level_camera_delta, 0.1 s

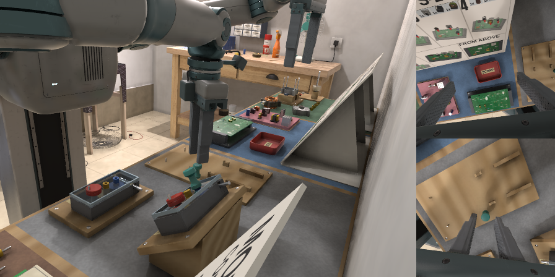R 0 273 582, 0 100 0, 41 0 -91, 37. L 243 81 782, 0 100 0, -57 0 -82, 128. Camera 342, 3 38 93, 100 -8 0

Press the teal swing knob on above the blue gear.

R500509500500500500500 L500500500500500500500
